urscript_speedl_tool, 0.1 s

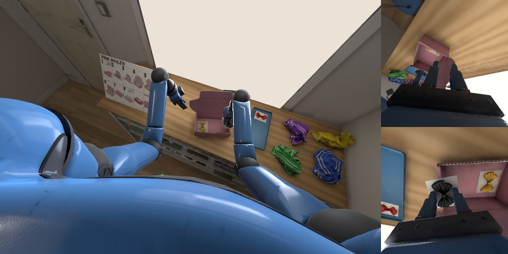R 233 728 422, 0 100 0, -100 0 -7, 41. L -39 632 477, 42 91 2, -26 9 96, 30. Camera 824, 0 88 47, 100 0 0

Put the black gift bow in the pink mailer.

speedl(in_tool([-0.035, 0.080, 0.024, 0.03, 0.03, 0.35]), a=5) # right
rq_move(148) # right
speedl(in_tool([0.000, 0.000, 0.000, 0.00, 0.00, 0.00]), a=5) # left
rq_move(174) # left
